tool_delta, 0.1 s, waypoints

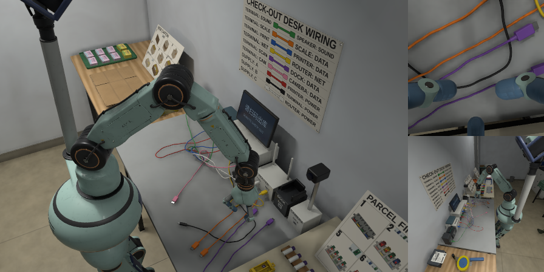R 144 1010 788, 2 100 2, 98 -2 -21, 42, tips 0 -29 133, 25 15 133, -25 14 133. Base. Camera 1112, 0 63 77, 100 0 0

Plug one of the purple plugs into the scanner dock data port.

R508502502496509499491t500501500i495497499m504498500 B500500500
